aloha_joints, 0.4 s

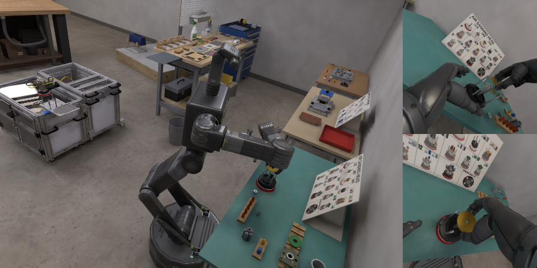R joints 89 4 -103 105 -118 107 -39, 392 9 954, 0 0 -100, 76 -65 0, 52, tips 15 12 124, 24 80 125, 6 79 125, -10 43 56, -22 42 51. L joints -20 14 1 111 96 -38 3, 362 112 903, 19 -98 -9, -98 -19 0, 96, tips 15 12 123, 21 -106 124, 4 -106 125, -13 -107 122, -28 -104 102. Torso joints 347. Base. Camera 105 -1127 1840, -9 82 -56, 97 21 14
[-0.349, 0.239, 0.015, 1.946, 1.676, -0.660, 0.047, 1.00, 0.015, 0.012, 0.123, 0.021, -0.106, 0.124, 0.004, -0.106, 0.125, -0.013, -0.107, 0.122, -0.028, -0.104, 0.102, 1.559, 0.077, -1.800, 1.836, -2.054, 1.863, -0.678, 0.54, 0.015, 0.012, 0.124, 0.024, 0.080, 0.125, 0.006, 0.079, 0.125, -0.010, 0.043, 0.056, -0.022, 0.042, 0.051, 0.347, 0.000, 0.000, 0.000]

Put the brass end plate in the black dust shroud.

[-0.349, 0.238, 0.015, 1.944, 1.677, -0.661, 0.046, 1.00, 0.015, 0.012, 0.123, 0.021, -0.106, 0.124, 0.004, -0.106, 0.125, -0.013, -0.107, 0.122, -0.028, -0.104, 0.102, 1.577, 0.059, -1.873, 1.828, -2.041, 1.799, -0.637, 0.39, 0.015, 0.027, 0.122, 0.024, 0.071, 0.124, 0.007, 0.073, 0.123, -0.010, 0.043, 0.056, -0.021, 0.041, 0.052, 0.347, 0.000, 0.000, 0.000]
